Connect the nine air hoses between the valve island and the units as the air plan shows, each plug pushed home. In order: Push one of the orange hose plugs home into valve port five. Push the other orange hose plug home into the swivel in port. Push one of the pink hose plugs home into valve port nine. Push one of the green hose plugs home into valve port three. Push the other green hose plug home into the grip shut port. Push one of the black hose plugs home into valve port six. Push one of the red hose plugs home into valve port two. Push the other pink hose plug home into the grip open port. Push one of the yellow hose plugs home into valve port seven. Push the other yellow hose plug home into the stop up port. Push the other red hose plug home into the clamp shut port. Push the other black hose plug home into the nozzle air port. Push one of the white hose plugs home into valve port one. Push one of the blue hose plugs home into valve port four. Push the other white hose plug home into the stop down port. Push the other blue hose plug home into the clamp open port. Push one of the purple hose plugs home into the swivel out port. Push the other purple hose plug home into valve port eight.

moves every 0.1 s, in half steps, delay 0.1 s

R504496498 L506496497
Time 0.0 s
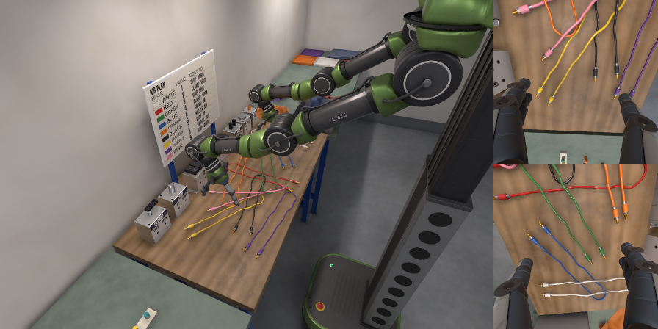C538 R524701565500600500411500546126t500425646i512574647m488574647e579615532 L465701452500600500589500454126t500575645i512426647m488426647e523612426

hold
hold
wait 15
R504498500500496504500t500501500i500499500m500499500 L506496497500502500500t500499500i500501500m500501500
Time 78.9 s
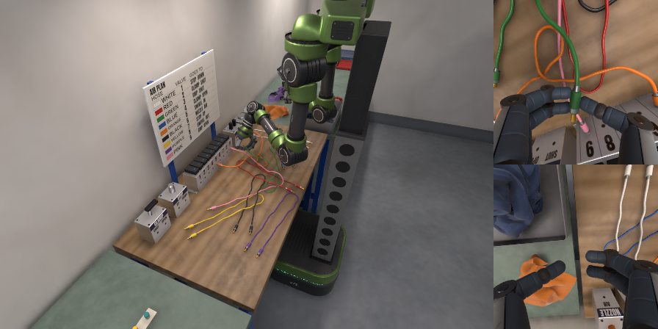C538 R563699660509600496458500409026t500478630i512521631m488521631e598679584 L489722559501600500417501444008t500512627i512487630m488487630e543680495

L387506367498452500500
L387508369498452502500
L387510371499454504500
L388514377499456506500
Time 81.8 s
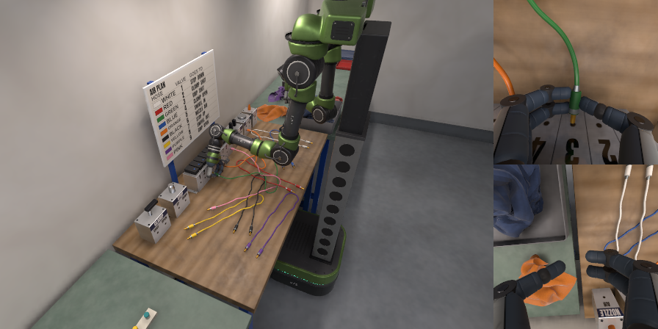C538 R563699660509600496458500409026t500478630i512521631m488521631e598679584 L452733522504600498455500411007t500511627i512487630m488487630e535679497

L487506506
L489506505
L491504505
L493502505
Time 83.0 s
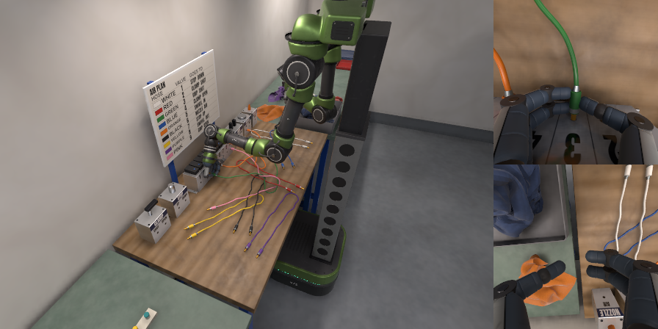C538 R563699660509600496458500409026t500478630i512521631m488521631e598679584 L448735524507600497456500410008t500512627i512487630m488488631e528678500

hold
L493496505
L489496505
L487496506
L489496505
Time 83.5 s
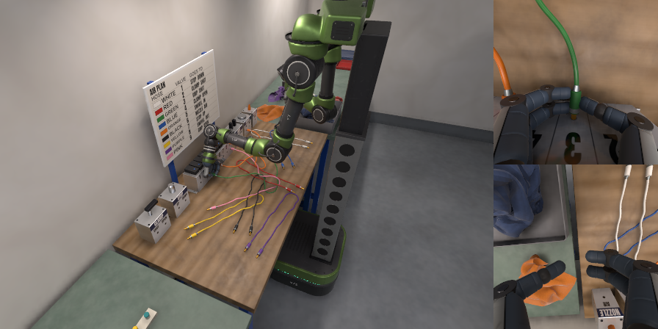C538 R563699660509600496458500409026t500478630i512521631m488521631e598679584 L448735524507600497456500410008t500512627i512487630m488488631e528678501

hold
hold
L496496502t500491496i500509496m500508496
L504494500500498500500t500497499i500503499m500503499
L513492494503502506500t500501500i500499500m500499500
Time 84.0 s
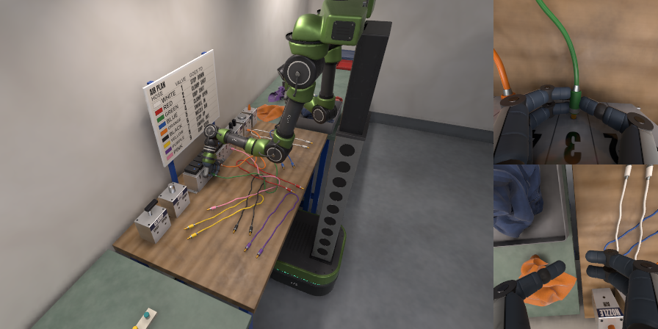C538 R563699660509600496458500409026t500478630i512521631m488521631e598679584 L448735524506600497455500411008t500512627i512487630m488488631e528678501

L521492491505506511500t500502500i500498500m500498500
L521494489t500502499i500498500m500498499
hold
Lm500499499
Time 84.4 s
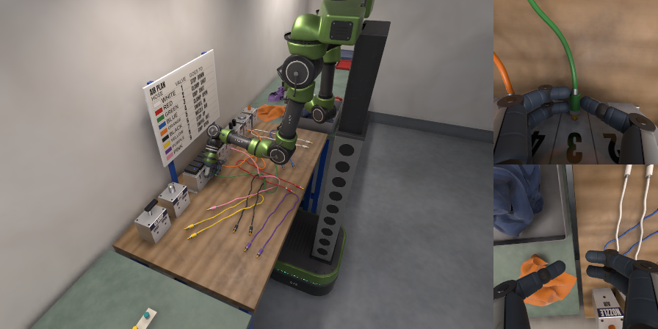C538 R563699660509600496458500409026t500478630i512521631m488521631e597679584 L449734523501600499453500412013t500514628i512484631m488485631e533679498

hold
hold
hold
hold
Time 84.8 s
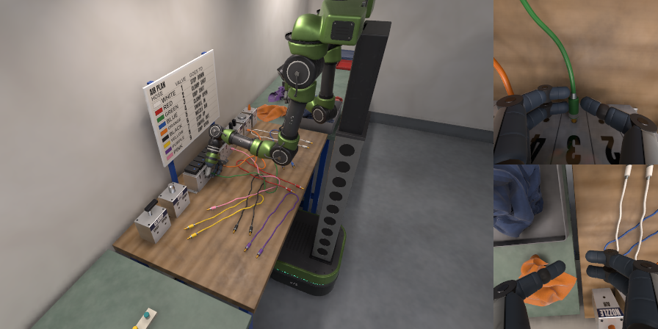C538 R563699660509600496458500409026t500478630i512521631m488521631e598679584 L450734523500600500453500412014t500515627i512484631m488484630e534679497

hold
hold
L502500498
hold
hold
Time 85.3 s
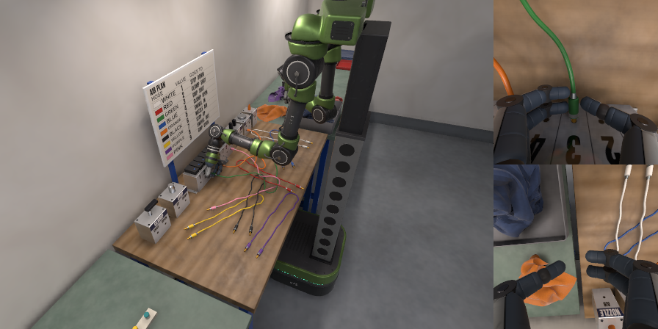C538 R563699660509600496458500409026t500478630i512521631m488521631e598679584 L450734523500600500453500412014t500515627i512484631m488484630e534679497

L502500500t500498503i500505500
hold
Lt500498502i500505500
Lt500496500i500505499
Lt500499500i500506500
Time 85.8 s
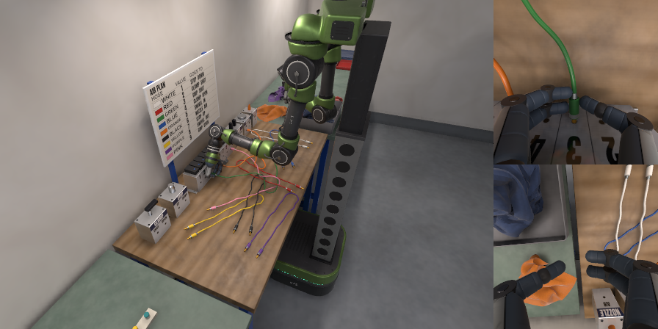C538 R563699660509600496458500409026t500478630i512521631m488521631e598679584 L450734523500600500453500412011t500513630i512487631m488484630e534679497

hold
Li500501499
Lt500493496i500505496m500504498
Lt500487492i500509494m500508496
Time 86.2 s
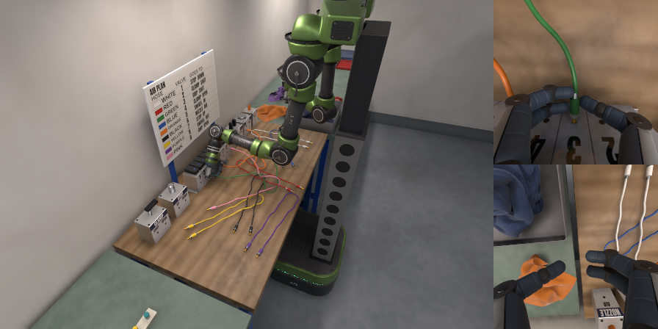C538 R563699660509600496458500409026t500478630i512521631m488521631e598679584 L450734523500600500453500412010t500513630i512489632m488484630e534679497

Lt500484489i500512493m500511495
Li500512493
Lt500487491
hold
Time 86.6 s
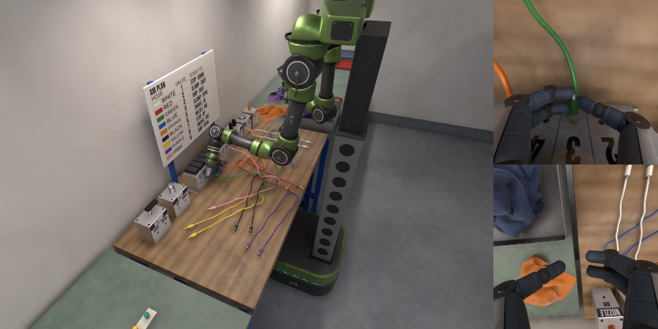C538 R563699660509600496458500409026t500478630i512521631m488521631e598679584 L450734523500600500453500412005t500510628i512490630m488486629e534679497

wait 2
L500498500
L494498503
L487496506
L477494511
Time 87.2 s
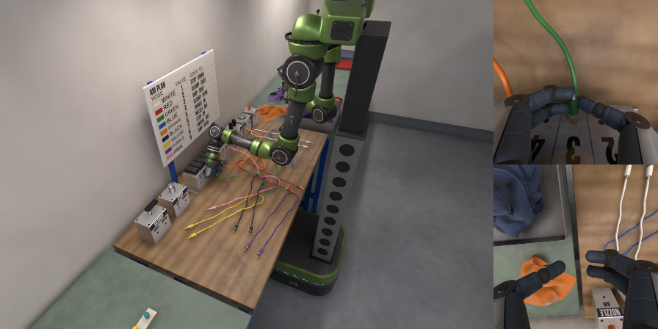C538 R563699660509600496458500409026t500478630i512521631m488521631e598679584 L450734523501600500453500412005t500510628i512490630m488486630e534679497

L469494514
L468494516
hold
L485496508
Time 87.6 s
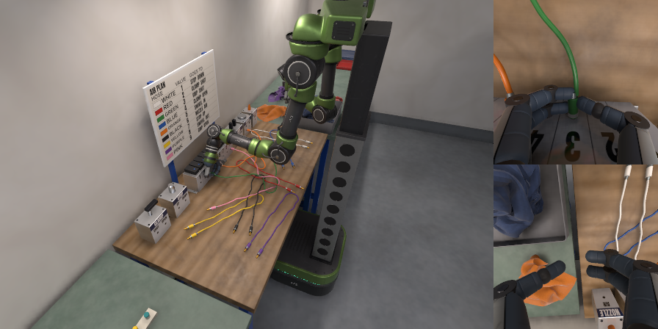C538 R564699660509600496458500409026t500478630i512521631m488521631e598679584 L448734523501600500453500412004t500509627i512491630m488485630e531678499

L498496502
L504496501
L504498501
hold
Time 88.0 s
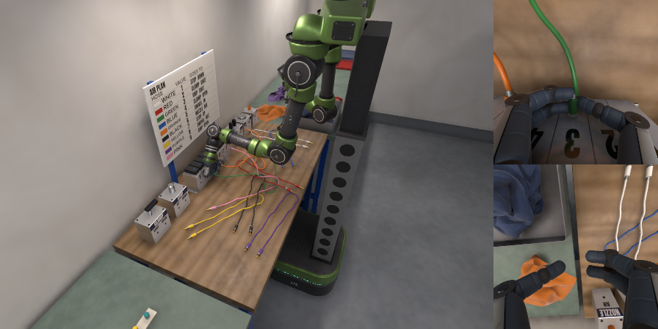C538 R563699660509600496458500409026t500478630i512521631m488521631e598679584 L448734524500600500453500412004t500509627i512491630m488485631e531678499

L502498502
hold
hold
L502498500
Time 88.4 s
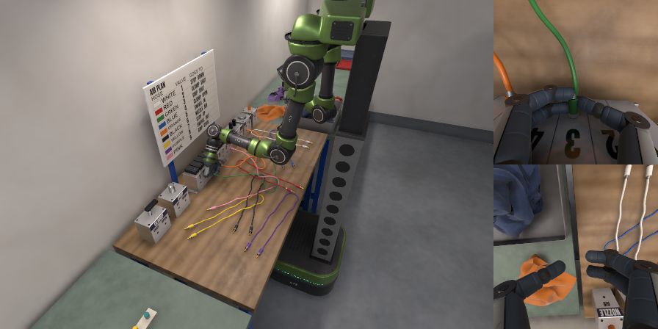C538 R563699660509600496458500409026t500478630i512521631m488521631e597679584 L448734524501600500453500412005t500509627i512491630m488485630e532678499

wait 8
Lt500494496i500505497m500506496
Lt500505500i500495500m500499499
Lt500512502i500489500m500494500
Lt500513502i500489500m500493500
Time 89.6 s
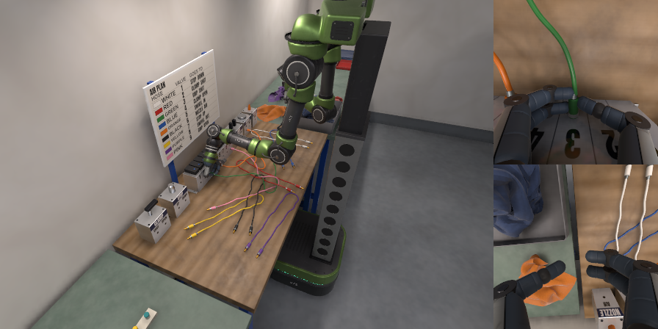C538 R563699660509600496458500409026t500478630i512521631m488521631e598679583 L448734524501600500453500412007t500511628i512489630m488485630e532678499

hold
Lt500504500i500496500m500497500
Li500499500
L500496498t500499500
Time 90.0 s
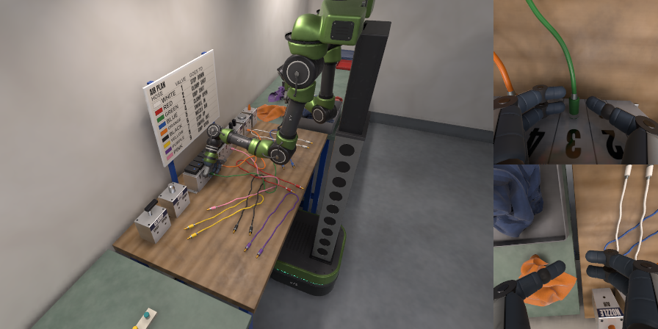C538 R563699660509600496458500409026t500478630i512521631m488521631e598679583 L448734524500600500453500412028t500523629i512478630m488478630e532678498

L502484498i500501500m500501500
L505466495502500502500
L512448480502498502500
L523438457500494500500
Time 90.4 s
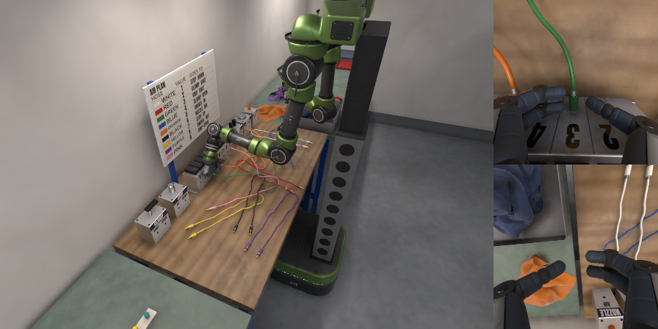C538 R563699660509600496458500409026t500478630i512521631m488521631e598679584 L448731523500600500453500412026t500522629i512479630m488479630e532678498

L537448421498488498500
L551462387497482494500
L558478364497478492500
L562486351497476490500
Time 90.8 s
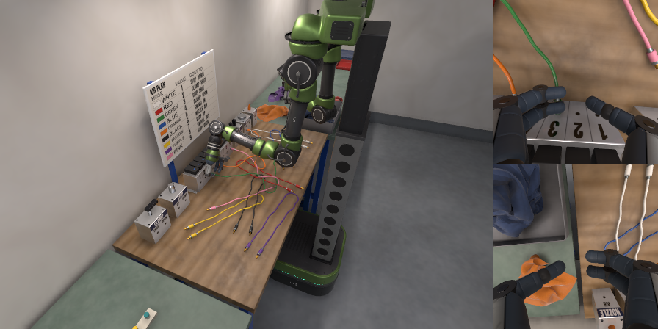C538 R563699660509600496458500409026t500478630i512521631m488521631e598679583 L454723511501600500459500409026t500522629i512479630m488479630e538679495

L562490345497476490500
R500502496502500500500 L561490343497474492500
R492510481504502500500 L563488343497474492500
R481522460504504501500 L565488343497474492500
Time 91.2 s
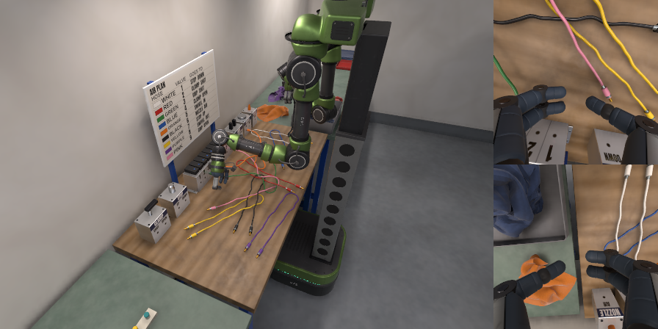C538 R563699660509600496458500409026t500478630i512521631m488521631e598679583 L463721486506600500472501404026t500522629i512479630m488479630e548680491

R463538428504504503500 L565490343497476492500
R450554401503502506500 L565492343497476494500
R441568378501500506500 L565494343497476494500
R438574369501500508500 L563494343497474492500
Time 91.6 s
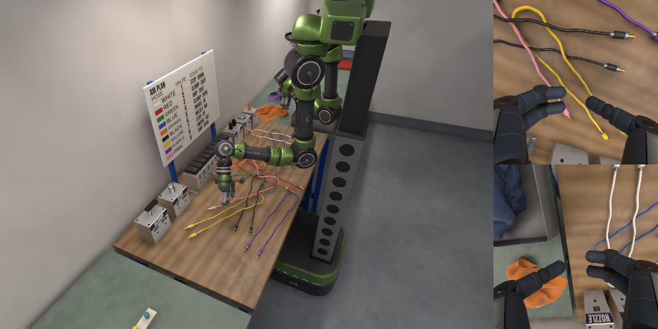C538 R557706649507600498456502410026t500478630i512521631m488521631e604678580 L473720462510600501485502401026t500522629i512479630m488479630e554679493

R439574366501498510500 L561492341497474492500
R444570376501496510500 L561492341497474492500
R457558396501496510500 L561492341497476492500
R468544423501498508500 L563490341497476494500
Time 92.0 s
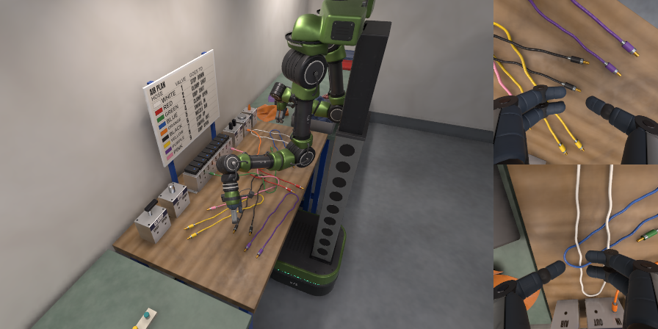C538 R547717628503600500457502410026t500478630i512521631m488521631e616676581 L483718437513599502499502400026t500522629i512479630m488479630e551679494

R482524454501500506500 L563490343497476494500
R491512477 L561488354495478495500
L550490379495482495500
L537492411498486496500
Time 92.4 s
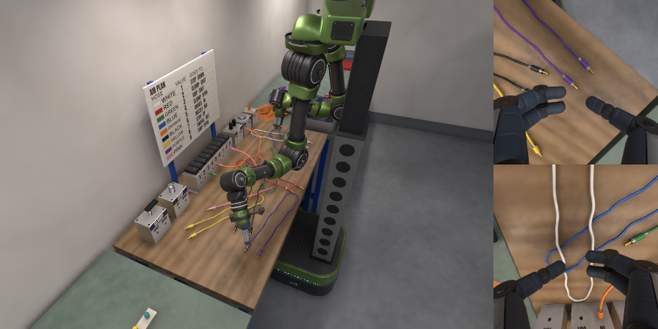C538 R543722621500600501458501409026t500478630i512521631m488521631e619675585 L493717413516599504512502401026t500522629i512479630m488479630e542680489

L522496447
hold
hold
hold
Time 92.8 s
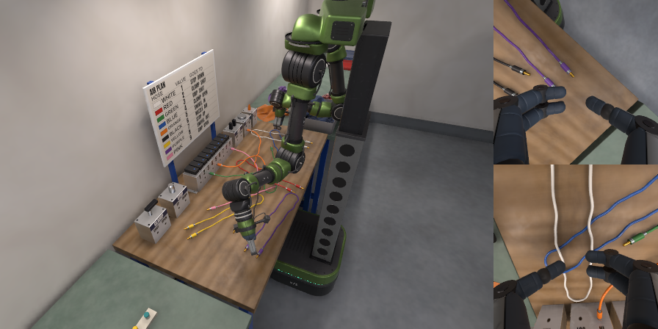C538 R543722620500600501458501409026t500478630i512521631m488521631e619675585 L496717404517598504517501401026t500522629i512479630m488479630e539679484

hold
hold
hold
L500498502
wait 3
R502498500 L502498502
R502490500e502490500 L502490502e500492502
R502476500e502478500 L502476502e500478502
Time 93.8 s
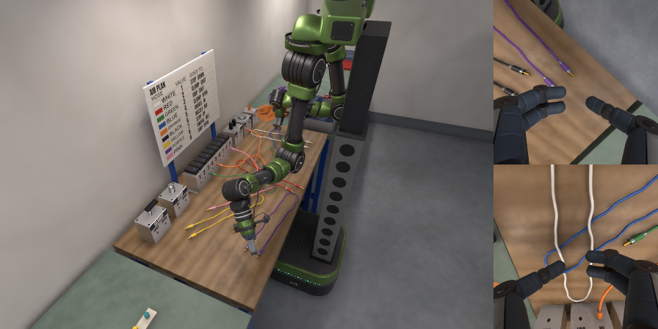C538 R543722620500600501458501409026t500478630i512521631m488521631e619675585 L496716404517598504517501401026t500522629i512479630m488479630e538679484

R502460502e500460500 L502458500e500462500
R502444502e500450500 L502442500e500450500
R502432502e498444500 L502432500e498444498
R502434500e500444500 L502434502e500442500
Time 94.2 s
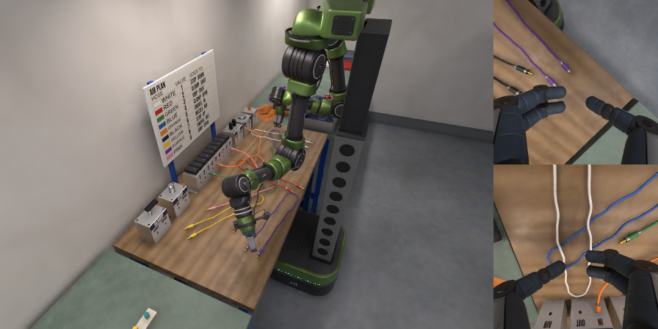C538 R543717620500600501458501409026t500478630i512521631m488521631e619671585 L496711404517598504517501401026t500522629i512479630m488479630e538674484

R500438500e500444500 L502438502e500444500
R500444500e500444500 L500442500e500444500
R500442502e500444500 L500442500e500444500
R502444502e500444500 L500444500e500444500
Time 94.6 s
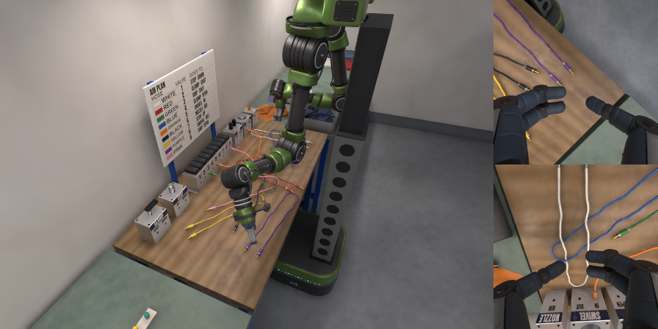C538 R543706620500600501458501409026t500478630i512521631m488521631e619662585 L496701404517598504517501401026t500522629i512479630m488479630e538665484

R502444502e502444500 L502444500e500444500
R502446500e502444500 L502444502e500444502
R502446500e502444500 L502444502e500444502
R502450500e502444500 L502448502e502444502
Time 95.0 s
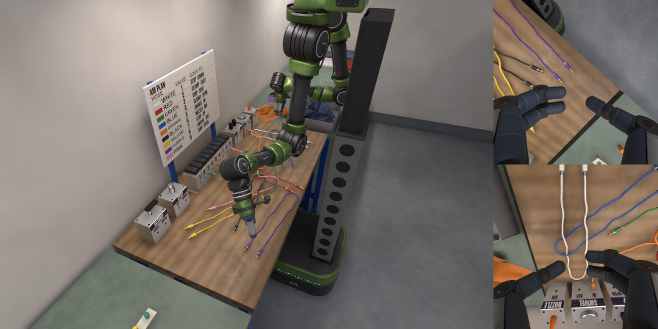C538 R543697620500600501458501409026t500478630i512521631m488521631e619653585 L496692404517598504517501401026t500522629i512479630m488479630e538656483

R502462502e502448500 L502462500e502450504
L502478500
hold
hold
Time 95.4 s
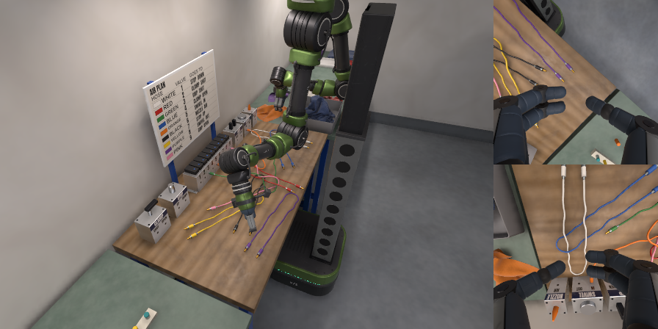C538 R543691620500600501458501409026t500478630i512521631m488521631e619644585 L496685404517598504517501401026t500522629i512479630m488479630e539648484

hold
R496512484497518508500
R492530465494536517500
R484558435487558524500
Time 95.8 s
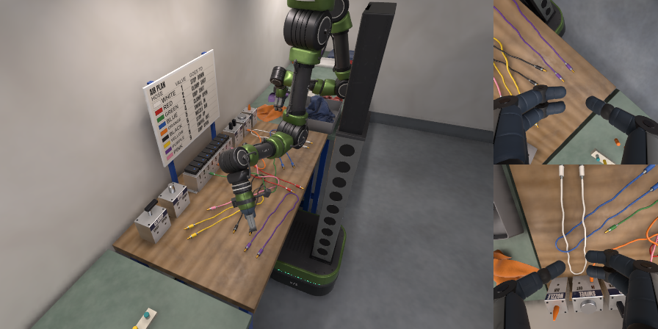C538 R543691619498600500454499411026t500478630i512521631m488521631e619644585 L496685404517598504517501401026t500522629i512479630m488479630e539648484

R477580412481572527500
R469598393475584525500
R462606384474592521500
R459610382475596511500
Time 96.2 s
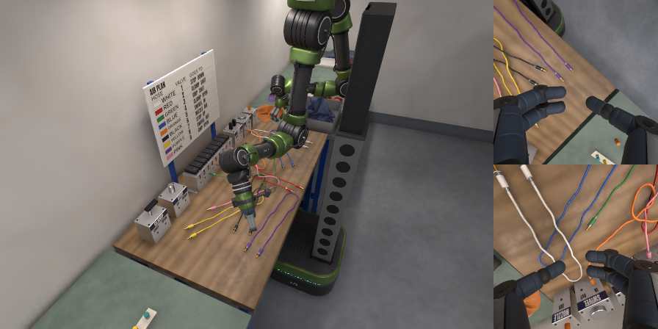C538 R538704605483598494425483436026t500478630i512521631m488521631e620644588 L496685404517598504517501401026t500522629i512479630m488479630e539648484

R464610388480594500500
R472604407489584491500
R481596430496570486500
R491578459501548488500
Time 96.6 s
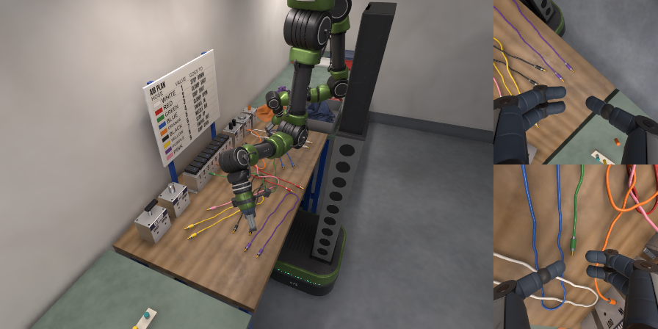C538 R532722588479598496404479481026t500478630i512521631m488521631e613646593 L496685404517598504517501401026t500522629i512479630m488479630e539648484

R495558478501528494500
R501534492
R502516498500504500500
hold
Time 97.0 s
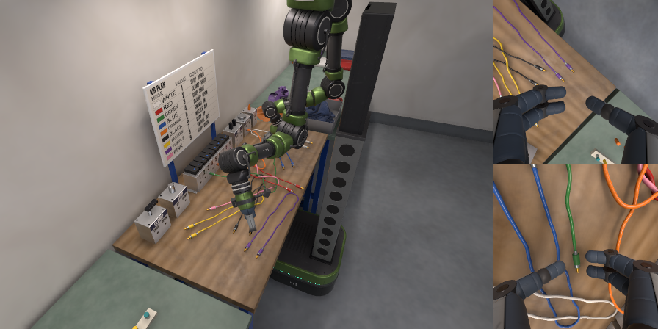C538 R531731584483599500402483497026t500478630i512521631m488521631e606647593 L496685404517598504517501401026t500522629i512479630m488479630e539648484

R502500502
hold
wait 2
R497522512501498488500
R493542523499496476500
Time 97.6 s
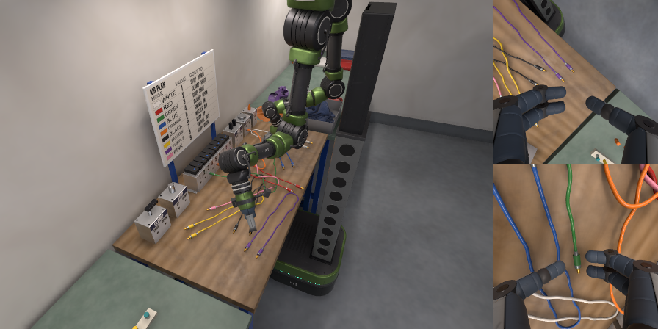C538 R531731584483599500401483497026t500478630i512521631m488521631e606647593 L496685404517598504517501401026t500522629i512479630m488479630e539648484

R490558531500494470500
R490556531501494472500
R493548523
R498536514
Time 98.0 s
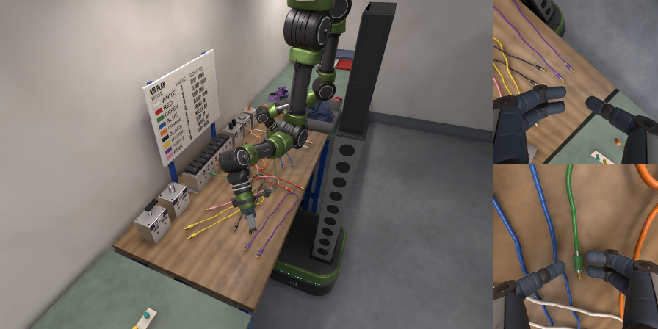C538 R530740589498600500400498494026t500478630i512521631m488521631e594648592 L496685404517598504517501401026t500522629i512479630m488479630e539648484

R501522506
hold
R502508502
Ri500500499m500500499
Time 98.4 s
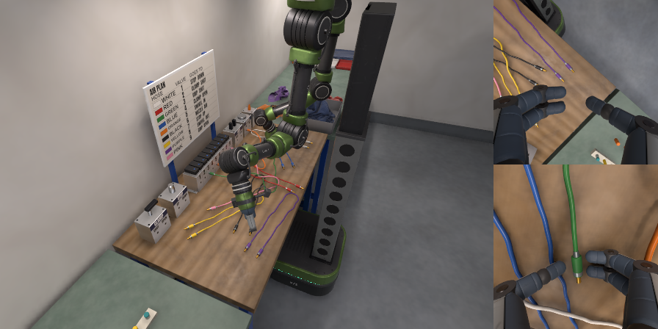C538 R530743590500600500400500494026t500478629i512521631m488521631e589648591 L496685404517598504517501401026t500522629i512479630m488479630e539648484

hold
Rt500499502
Rt500503501i500495500m500495500
R500504502t500503502i500496501m500496501
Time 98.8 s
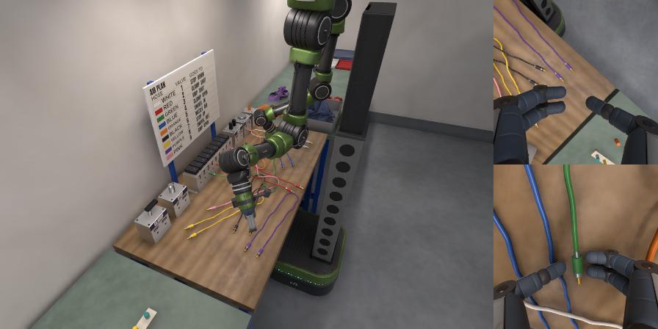C538 R530743590501600500400501494025t500479628i512521630m488521630e589648591 L496685404517598504517501401026t500522629i512479630m488479630e539648484

Ri500496501m500496501
Rt500503501i500495500m500495500
Rt500504501i500495500m500495500
Ri500495500m500495500
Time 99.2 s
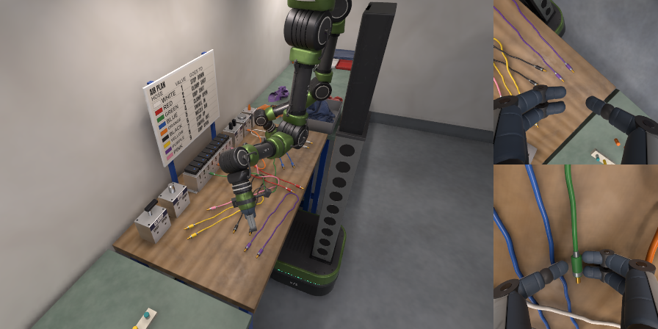C538 R530743590501600500400501494016t500482628i512516631m488515631e589648591 L496685404517598504517501401026t500522629i512479630m488479630e539648484

Rt500503501i500495500m500495500
Rt500498501i500500501m500495500
R502496500t500501500i500498499m500499499
R502480500499500506500t500507497i500495497m500495497
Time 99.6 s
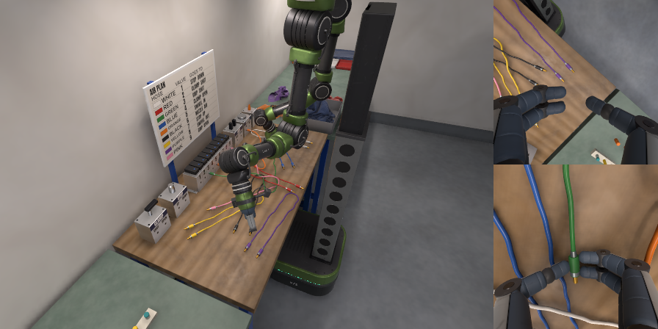C538 R530743590500600500400501494011t500484628i512512631m488511631e589648591 L496685404517598504517501401026t500522629i512479630m488479630e539648484

R502454502498494514500t500513493i500491495m500492495
R496420502495486523500t500514491i500490494m500490494
R487404506495474529500t500513492i500489494m500489494
R469400510497460529500i500488494
